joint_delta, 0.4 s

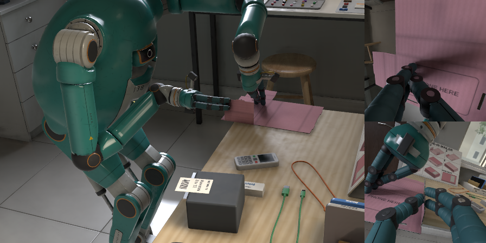R joints 27 14 -54 128 105 69 -49, 434 -40 54, 100 -3 0, -3 -94 35, 0, tips 0 -9 145, 12 6 146, -12 6 146. L joints 116 35 -84 90 -95 100 -9, 502 54 17, 4 35 -94, 0 -94 -35, 0, tips 0 -22 143, 12 -23 157, -12 -25 157. Torso joints 349. Base. Camera 915 -1310 725, -39 79 -47, 91 41 -8

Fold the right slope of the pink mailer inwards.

R519506484488498522341500t500510495i500492497m500493497 L496503499503498494500500t500485490i500513498m500509499 B500500500
